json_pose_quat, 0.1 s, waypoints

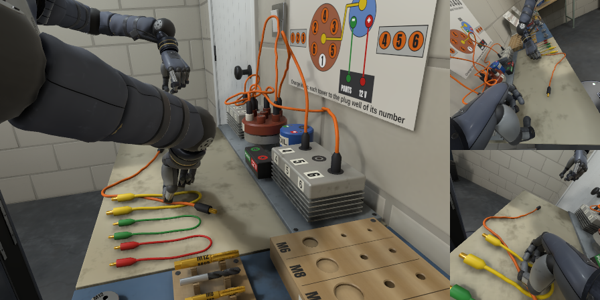R 350 -146 -4, -26 4 -97, 3 100 3, 0, tips 18 36 106, 19 50 108, 7 43 71, -10 40 63, -21 39 57. L 394 242 142, -17 -6 -98, -34 94 0, 15, tips 17 -26 106, 17 -69 107, 6 -43 74, -10 -40 66, -21 -39 60. Base. Camera 372 -721 321, 18 91 -37, 98 -21 -6
{"right": {"position": [0.350, -0.146, -0.004], "rotation": [0.130, -0.012, -0.991, -0.017], "gripper": 0.000, "thumb": [0.018, 0.036, 0.106], "index": [0.019, 0.050, 0.108], "middle": [0.007, 0.043, 0.071], "ring": [-0.010, 0.040, 0.063], "little": [-0.021, 0.039, 0.057]}, "left": {"position": [0.394, 0.242, 0.142], "rotation": [0.087, 0.172, -0.981, 0.015], "gripper": 0.015, "thumb": [0.017, -0.026, 0.106], "index": [0.017, -0.069, 0.107], "middle": [0.006, -0.043, 0.074], "ring": [-0.010, -0.040, 0.066], "little": [-0.021, -0.039, 0.060]}, "base": [0.000, 0.000, 0.000]}

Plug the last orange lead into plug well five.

{"right": {"position": [0.350, -0.146, 0.000], "rotation": [0.129, -0.017, -0.991, -0.017], "thumb": [0.020, 0.058, 0.091], "index": [0.024, 0.029, 0.090], "middle": [0.006, 0.043, 0.069], "ring": [-0.010, 0.040, 0.061], "little": [-0.020, 0.039, 0.055]}, "left": {"thumb": [0.017, -0.025, 0.106], "index": [0.017, -0.068, 0.107]}}
